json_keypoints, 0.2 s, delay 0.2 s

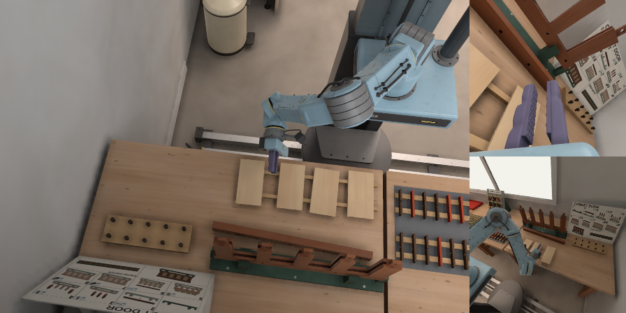R 449 -365 129, 99 4 -16, 16 -39 91, 13. Base. Camera 940 -384 1287, -40 -8 -91, -14 99 -2
{"arm": {"points": [330.4, -369.1, 147.7, 446.2, -358.5, 113.9, 451.4, -371.3, 143.6]}, "base": [0.0, 0.0, 0.000]}

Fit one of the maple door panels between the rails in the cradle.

{"arm": {"points": [258.8, -418.6, 113.8, 373.6, -410.8, 75.9, 379.7, -414.2, 107.9]}, "base": [0.0, -0.2, 0.000]}
